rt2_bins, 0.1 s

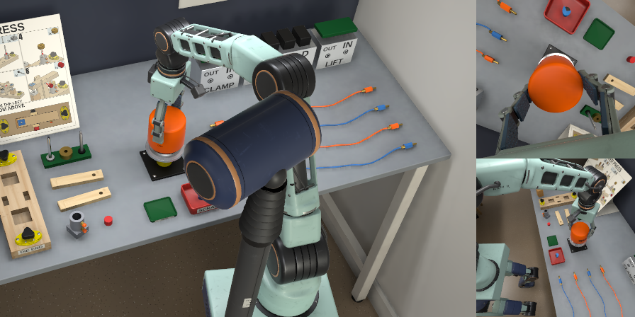R 496 203 1000, 0 0 -100, -85 52 0, 88. Base. Camera -798 423 2427, 62 -20 -76, -17 -98 12

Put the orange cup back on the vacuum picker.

0 128 128 122 128 128 128 110 128 128 128
